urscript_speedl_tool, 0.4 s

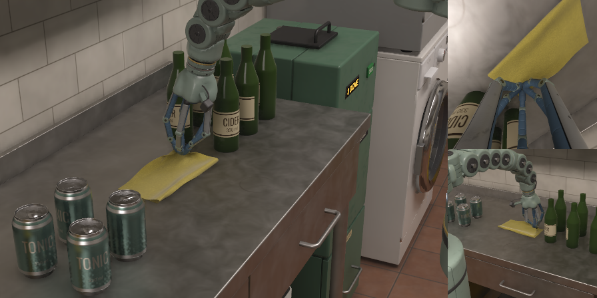R -93 677 1502, -21 97 12, -76 -24 60, 1, tips 0 -5 193, 5 -2 193, 4 5 193, -6 8 191, -6 -2 193. Camera 711, 0 41 91, 100 0 0

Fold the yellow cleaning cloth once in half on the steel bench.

speedl(in_tool([-0.003, -0.002, 0.001, -0.01, 0.00, 0.02]), a=5)
rq_move(180)
set_thumb([0.000, 0.000, 0.000])
set_index([0.000, 0.000, 0.000])
set_middle([0.000, 0.000, 0.000])
set_ring([0.000, 0.000, 0.000])
set_little([0.000, 0.000, 0.000])
